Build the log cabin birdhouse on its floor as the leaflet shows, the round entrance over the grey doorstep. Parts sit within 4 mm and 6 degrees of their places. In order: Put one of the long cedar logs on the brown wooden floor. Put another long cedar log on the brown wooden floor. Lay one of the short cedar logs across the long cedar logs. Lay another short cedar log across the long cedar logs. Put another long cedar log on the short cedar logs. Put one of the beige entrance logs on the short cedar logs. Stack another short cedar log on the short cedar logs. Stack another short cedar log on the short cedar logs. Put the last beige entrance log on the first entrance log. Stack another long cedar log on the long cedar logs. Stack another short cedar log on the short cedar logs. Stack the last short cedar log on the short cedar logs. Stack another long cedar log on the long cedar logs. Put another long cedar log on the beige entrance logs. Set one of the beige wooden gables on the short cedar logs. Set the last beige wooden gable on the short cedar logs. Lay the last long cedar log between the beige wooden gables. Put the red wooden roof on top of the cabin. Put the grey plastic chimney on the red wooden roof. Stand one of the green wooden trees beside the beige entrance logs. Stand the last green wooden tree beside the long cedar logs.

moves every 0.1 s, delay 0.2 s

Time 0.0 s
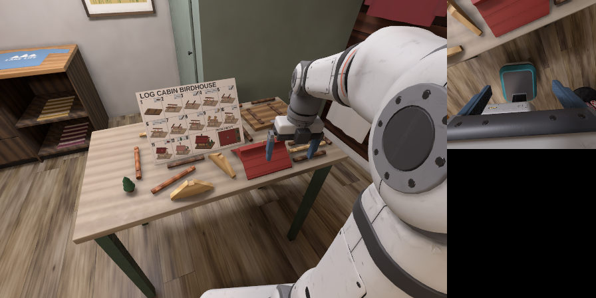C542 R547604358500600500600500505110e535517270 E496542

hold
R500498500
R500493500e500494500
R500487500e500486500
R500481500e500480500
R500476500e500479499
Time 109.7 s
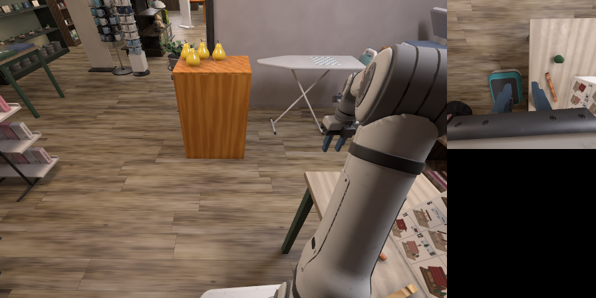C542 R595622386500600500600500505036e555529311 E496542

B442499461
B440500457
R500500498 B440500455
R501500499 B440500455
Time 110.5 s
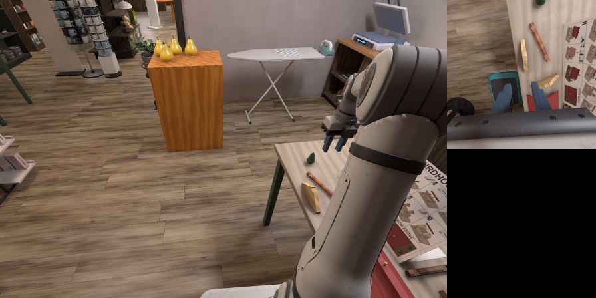C542 R595622386500600501600500505036e555529312 E496542

B454503455
R499500500 B459503459
B465503464
B471503469
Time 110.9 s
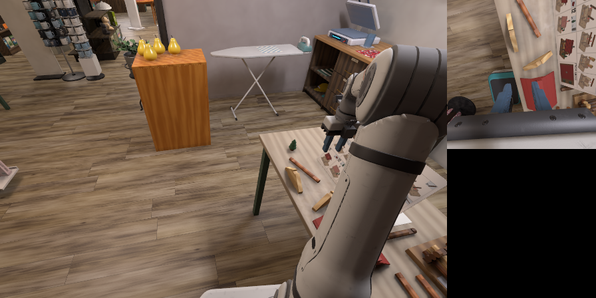C542 R595622386500600501600500505036e555529311 E496542

B477503475
B484503481
R499500501 B491503487
R499501502
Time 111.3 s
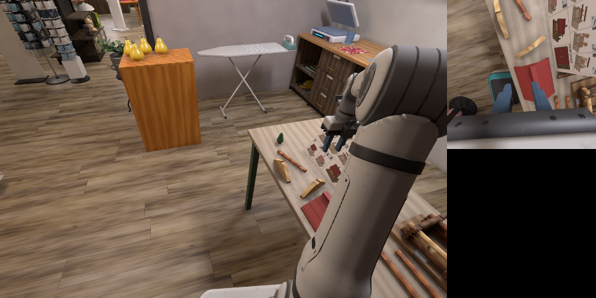C542 R595622386500600501600500505036e555529310 E496542

hold
hold
hold
hold
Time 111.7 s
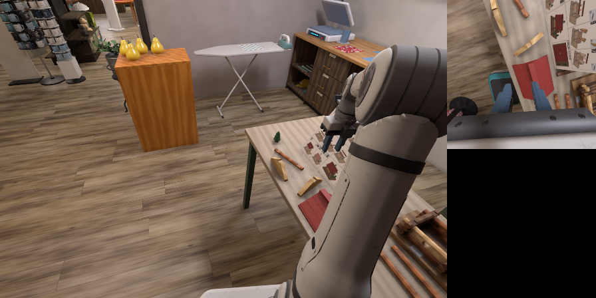C542 R595622386500600500600500505036e556529308 E496542

hold
B500500500
E491500
E468500
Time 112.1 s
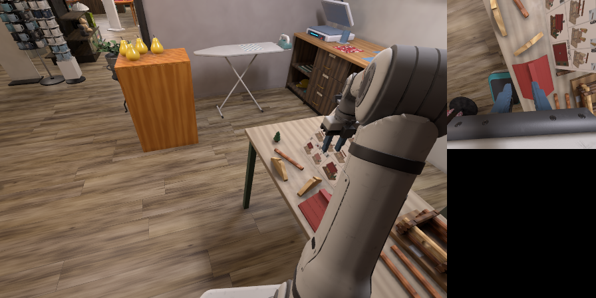C542 R595622386500600501600500505036e556529308 E496542

E435501
E401501
E375502
E361502
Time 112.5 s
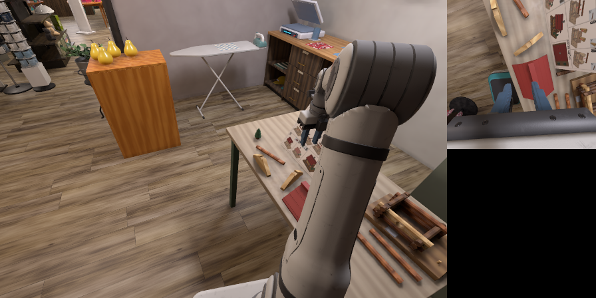C542 R570622399500600501598500520036e543529316 E488542

E363502
E379501
E409501
E445500
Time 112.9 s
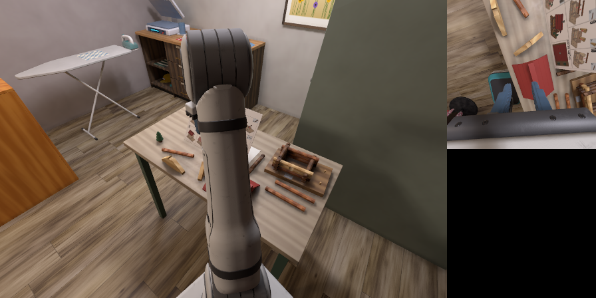C542 R469622411500600501572500569036e490528327 E455542

hold
hold
hold
hold
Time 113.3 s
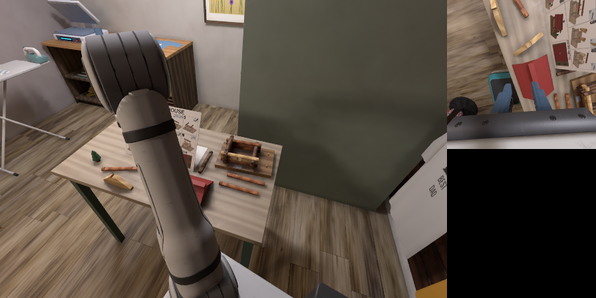C542 R425622398500600500553500585036e467528322 E441542

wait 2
B500500502
B500500513
B500500531
R499500499 B500500551
B500500565
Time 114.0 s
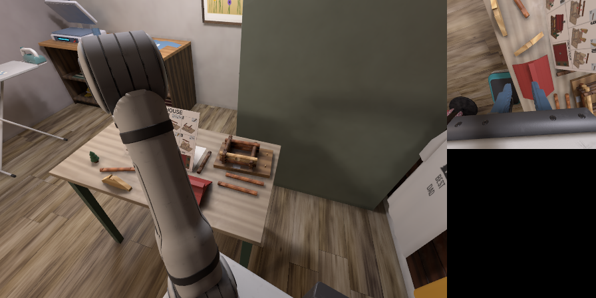C542 R424622397500600500552500585036e466528322 E441542

B500501567
R500500500 B500502557
B500503538
hold
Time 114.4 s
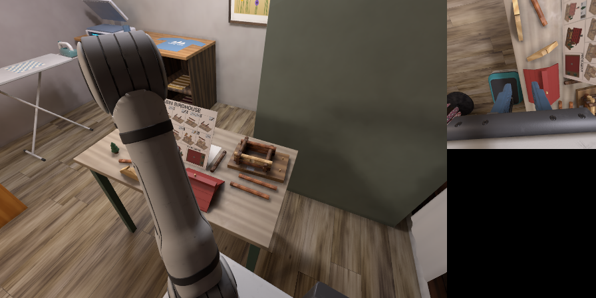C542 R424622397500600500552500585036e467528322 E441542

R501500501
hold
hold
hold
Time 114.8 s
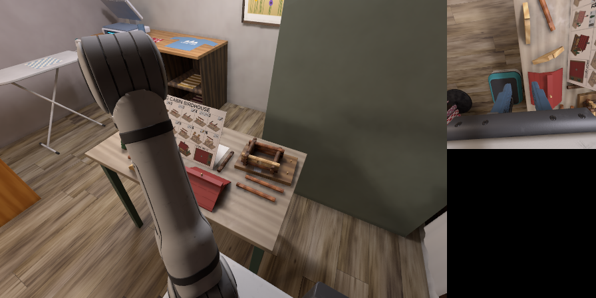C542 R424622397500600500552500585036e466528321 E441542

hold
hold
R500500500
hold
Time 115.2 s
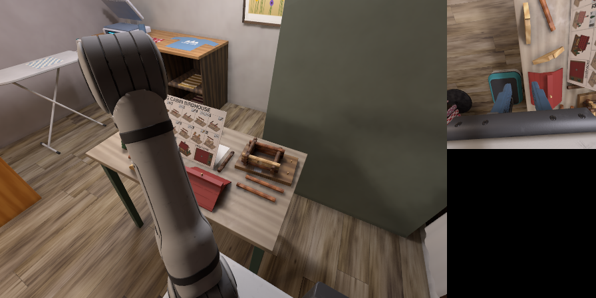C542 R424622397500600500552500585036e466528322 E441542

hold
B499500505
B497500519
R500500499 B494500539
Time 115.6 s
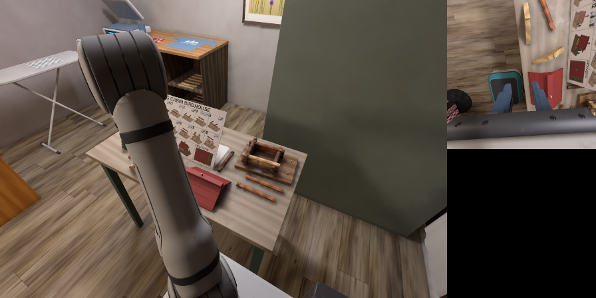C542 R424622397500600500552500585036e466528322 E441542

R500499499 B492500557
R499500499 B491501567
B492501568
R499500499 B495502557
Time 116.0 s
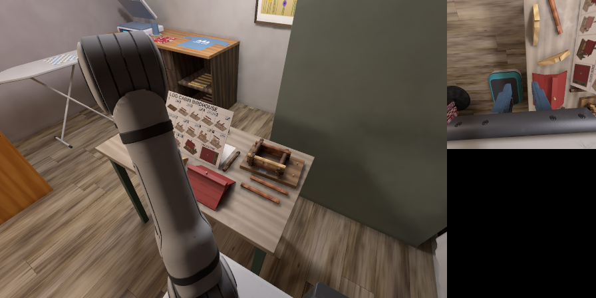C542 R424622397500600500552500585036e466528322 E441542

hold
R500500501
hold
R502500501
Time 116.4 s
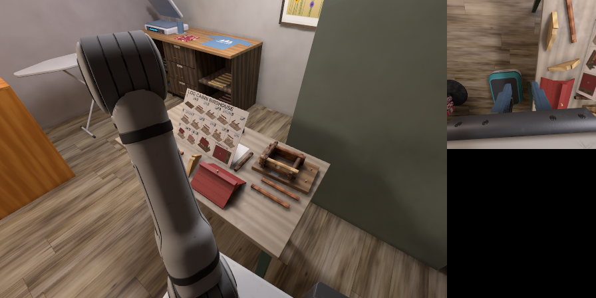C542 R424622397500600501552500585036e466528322 E441542

hold
hold
hold
hold
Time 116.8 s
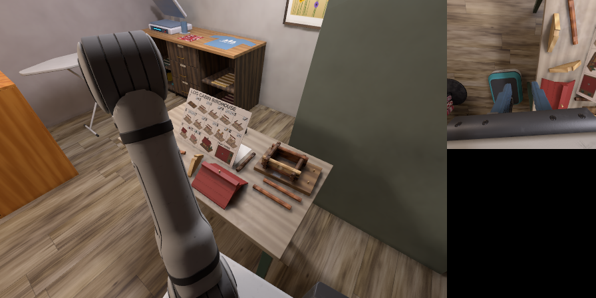C542 R424622397500600500552500585036e466528322 E441542

B500500500
B500500492
B500500475
R501500500 B500500454
R502500501 B501500437
